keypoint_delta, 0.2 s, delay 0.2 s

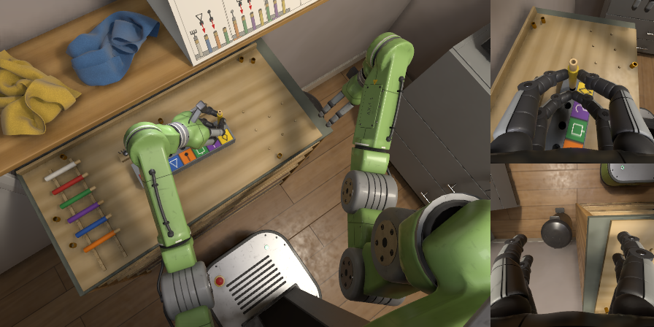R 361 820 411, 0 100 0, -83 0 -56, 126, tips 18 -74 147, 18 74 147, -18 74 147, -18 -74 147. L -20 783 332, 52 69 51, 70 0 -71, 9, tips 18 13 146, 18 -12 147, -18 -6 145, -18 6 145. Base. Camera 894, 8 96 27, 100 -8 0

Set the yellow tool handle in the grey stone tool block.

R500500500500500500500500500 L498512499495500506507500493t500490496i500513494m500511495r500489495 B500500500
